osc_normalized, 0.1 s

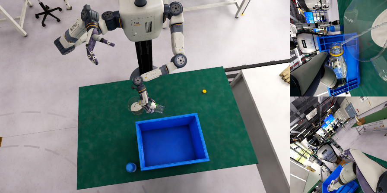R 490 -226 671, 71 66 -24, 67 -74 -4, 96, tips 15 -12 123, 21 106 124, 4 106 125, -13 107 122, -28 104 102. L 632 -15 176, 38 71 -60, -88 47 0, 47, tips 17 -14 125, 21 -75 126, 3 -78 125, -13 -74 121, -28 -69 109. Camera 1042 -60 1350, -39 0 -92, 13 99 -6

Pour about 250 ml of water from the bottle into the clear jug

[0.000, 0.000, 0.000, 0.000, 0.000, 0.000, -1.00, 0.000, 0.000, 0.000, 0.000, 0.000, 0.000, 0.000, 0.000, 0.000, 0.000, 0.000, 0.000, 0.000, 0.000, 0.000, -0.001, -0.010, -0.027, -0.108, 0.040, 0.004, 0.32, 0.000, 0.000, 0.000, 0.000, 0.000, 0.000, 0.000, 0.000, 0.000, 0.000, 0.000, 0.000, 0.000, 0.000, 0.000]
